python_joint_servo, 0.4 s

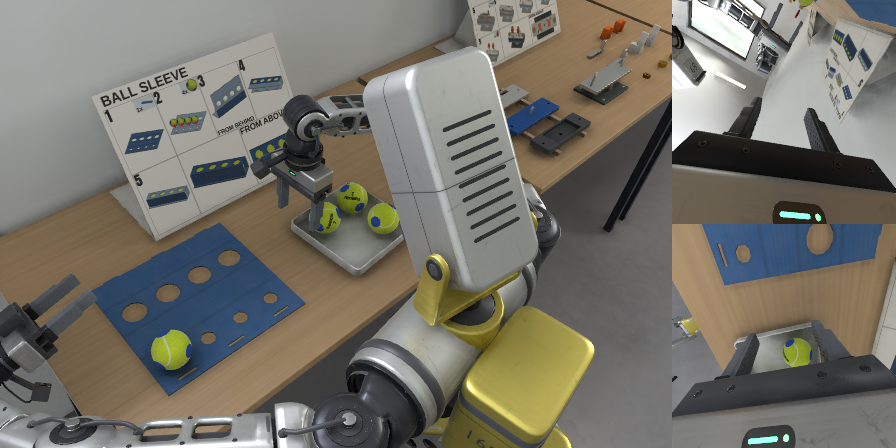R joints 97 37 -82 102 -81 98 -20, 430 -122 115, 0 5 -100, 100 -6 0, 74. L joints 89 48 -120 46 31 103 91, 520 275 170, -5 -97 23, 93 -12 -34, 60. Torso joints 283. Base. Camera -110 495 899, 42 -57 -70, -77 -64 6
right.servo_j([1.691, 0.638, -1.439, 1.780, -1.415, 1.702, -0.343])
right.gripper.move(0.074)
left.servo_j([1.556, 0.833, -2.093, 0.801, 0.543, 1.794, 1.582])
left.gripper.move(0.060)
torso.move(0.283)
base.move(0.000, 0.000, 0.000)

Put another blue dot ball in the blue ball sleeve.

right.servo_j([1.687, 0.795, -1.436, 1.814, -1.431, 1.750, -0.468])
